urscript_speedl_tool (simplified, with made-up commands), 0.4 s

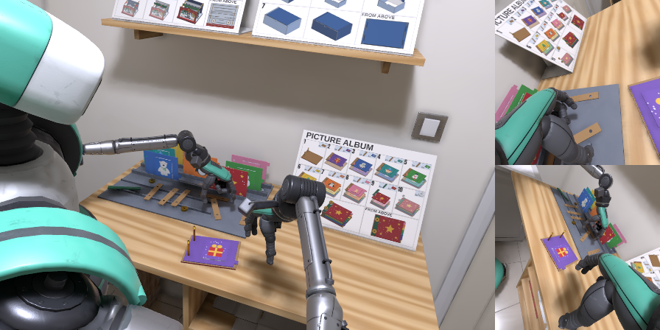R 68 512 615, 0 100 -2, -39 2 92, 86, tips 15 -4 124, 24 97 126, 6 97 125, -10 41 66, -21 39 60. L -46 610 934, -1 100 -8, -97 -3 -22, 49, tips 15 -4 123, 15 -91 125, 6 -44 74, -10 -40 66, -22 -39 60. Base. Camera 679, 3 45 89, 100 -8 0

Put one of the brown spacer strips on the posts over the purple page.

right: speedl(in_tool([0.000, 0.000, 0.000, 0.00, 0.00, 0.00]), a=5)
right: rq_move(28)
right: set_thumb([0.000, 0.000, 0.000])
right: set_index([0.000, 0.000, 0.000])
right: set_middle([0.000, 0.000, 0.000])
right: set_ring([0.000, 0.000, 0.000])
right: set_little([0.000, 0.000, 0.000])
left: speedl(in_tool([-0.015, -0.005, 0.043, 0.04, -0.10, -0.01]), a=5)
left: rq_move(195)
left: set_thumb([0.005, -0.041, -0.034])
left: set_index([0.005, 0.039, -0.038])
left: set_middle([0.000, 0.000, 0.000])
left: set_ring([0.000, 0.000, 0.000])
left: set_little([0.000, 0.000, 0.000])
set_base([0.000, 0.000, 0.000])
